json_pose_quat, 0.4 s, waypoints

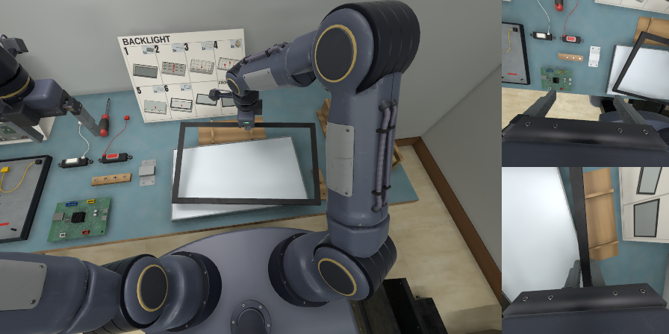R 514 -70 137, 17 -5 -99, 97 -16 17, 17. L 388 339 334, 0 0 -100, 0 -100 0, 110. Base. Head -8 62. Camera 37 -9 736, 47 -7 -88, -15 -99 0
{"right": {"position": [0.514, -0.070, 0.137], "rotation": [0.071, 0.760, 0.644, 0.048], "gripper": 0.017}, "left": {"position": [0.388, 0.339, 0.334], "rotation": [0.000, 1.000, 0.000, -0.001], "gripper": 0.110}, "base": [0.000, 0.000, 0.000], "head": [-0.148, 1.079]}

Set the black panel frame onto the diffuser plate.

{"right": {"position": [0.514, -0.029, 0.097], "rotation": [0.011, 0.721, 0.693, 0.010], "gripper": 0.000}, "left": {"position": [0.388, 0.340, 0.334]}, "base": [0.000, 0.000, 0.001]}
